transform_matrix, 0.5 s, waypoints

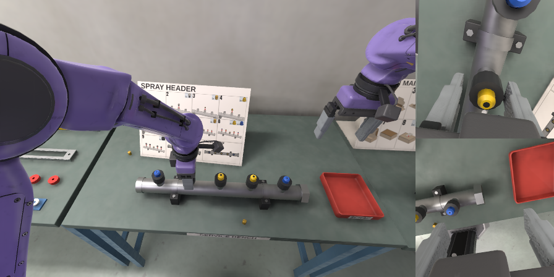R 502 -304 288, 0 0 -100, 0 -100 0, 94. L 452 90 109, 0 0 -100, 100 8 0, 52. Base. Head 5 46. Camera 131 6 627, 69 6 -72, 8 -100 0
right matrix: 1.000 0.000 0.001 0.502 0.000 -1.000 0.000 -0.304 0.001 0.000 -1.000 0.288; gripper: 0.094
left matrix: -0.077 0.997 0.000 0.452 0.997 0.077 0.003 0.090 0.003 0.000 -1.000 0.109; gripper: 0.052
base: 0.000 0.000 0.000
head: 0.079 0.804

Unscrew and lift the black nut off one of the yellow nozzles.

right matrix: 1.000 0.000 0.001 0.502 0.000 -1.000 0.000 -0.303 0.001 0.000 -1.000 0.288
left matrix: 0.905 0.426 0.001 0.452 0.426 -0.905 0.003 0.090 0.003 -0.002 -1.000 0.107
